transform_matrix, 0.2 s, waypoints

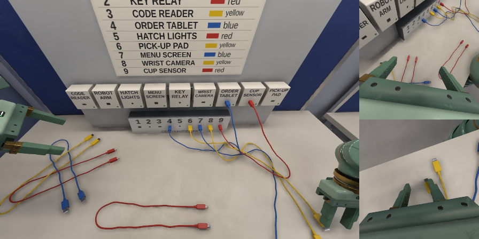R 217 -449 30, -49 6 -87, 12 99 0, 46. L 424 316 216, 29 -57 -77, -89 -45 0, 110. Base. Head -3 44. Camera 170 -4 502, 72 -4 -70, -5 -100 0
right matrix: -0.863 0.118 -0.492 0.217 0.102 0.993 0.060 -0.449 0.496 0.001 -0.869 0.030; gripper: 0.046
left matrix: 0.348 -0.891 0.292 0.424 -0.685 -0.454 -0.570 0.316 0.640 -0.002 -0.768 0.216; gripper: 0.110
base: 0.000 0.000 0.000
head: -0.053 0.769

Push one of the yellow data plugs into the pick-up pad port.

right matrix: -0.863 0.118 -0.492 0.217 0.102 0.993 0.059 -0.452 0.495 0.001 -0.869 0.028
left matrix: 0.348 -0.891 0.292 0.424 -0.685 -0.454 -0.570 0.316 0.640 -0.001 -0.768 0.216
